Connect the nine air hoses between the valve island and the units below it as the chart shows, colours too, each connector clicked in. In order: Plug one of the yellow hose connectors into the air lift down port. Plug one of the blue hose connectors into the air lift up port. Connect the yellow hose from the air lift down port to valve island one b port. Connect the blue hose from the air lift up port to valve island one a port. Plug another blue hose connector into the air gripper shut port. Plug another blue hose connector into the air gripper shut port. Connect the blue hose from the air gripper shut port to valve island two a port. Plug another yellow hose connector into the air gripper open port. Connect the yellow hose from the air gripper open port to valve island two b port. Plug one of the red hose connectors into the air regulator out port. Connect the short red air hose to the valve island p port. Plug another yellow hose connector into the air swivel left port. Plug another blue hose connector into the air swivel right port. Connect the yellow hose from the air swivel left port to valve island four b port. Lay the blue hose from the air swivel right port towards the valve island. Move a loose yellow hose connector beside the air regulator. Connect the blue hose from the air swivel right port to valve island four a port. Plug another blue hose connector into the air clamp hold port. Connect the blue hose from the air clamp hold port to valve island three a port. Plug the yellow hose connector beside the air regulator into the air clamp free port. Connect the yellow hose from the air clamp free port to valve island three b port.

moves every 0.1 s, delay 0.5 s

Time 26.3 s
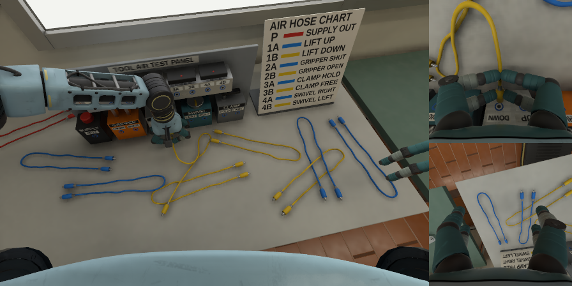C559 R612608296500600498400500499112t519434631i519566631m481566631r481434631e625561222 L465647340501600502402501479000t519507608i519493607m481488608r481511608e411555300 E500560

L497501511
L498500508
L498498507
L498498504
L499499501
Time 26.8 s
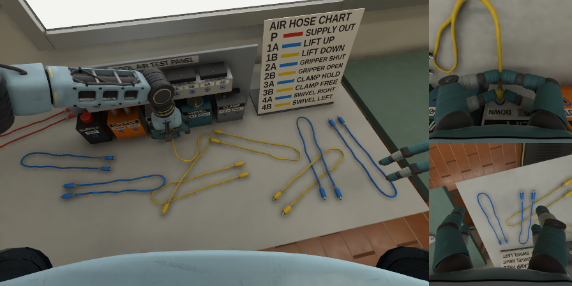C559 R612608296500600498400500499112t519434631i519566631m481566631r481434631e625561223 L465647345501600502402501480000t519507608i519493607m481488608r481511608e413557301 E500560

L499499499
L499499497
hold
hold
hold
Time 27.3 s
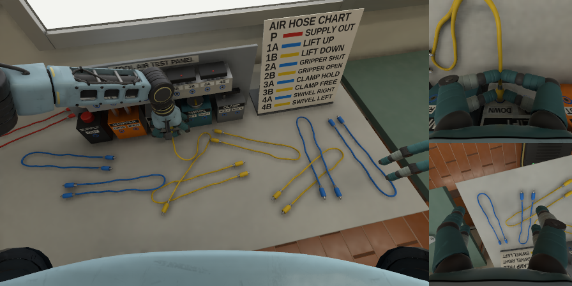C559 R612607297500600498400500499112t519434631i519566631m481566631r481434631e625561223 L465647346501600503402501480000t519507608i519493607m481488608r481511608e413557302 E500560

hold
L500499497
hold
L500499496
hold
